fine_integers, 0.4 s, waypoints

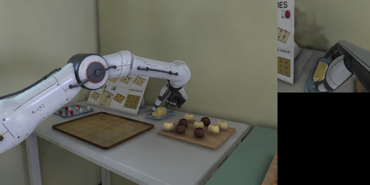R 903 -27 53, 4 59 -81, 100 -7 0, 68, tips 21 6 177, 21 127 178, 9 62 105, -14 57 94, -30 55 85. Base. Camera -85 -568 343, 81 56 -19, 57 -82 -1
90291,-2667,5287,-19366,-17957,-6301,6754,2123,551,17653,2098,12694,17827,869,6177,10517,-1412,5739,9409,-2989,5540,8470,0,0,0

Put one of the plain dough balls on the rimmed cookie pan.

87080,-4918,10375,-19937,-18542,-5473,6203,2124,1204,17654,2099,12247,17827,871,6180,10512,-1417,5741,9430,-3017,5546,8380,14,8,0
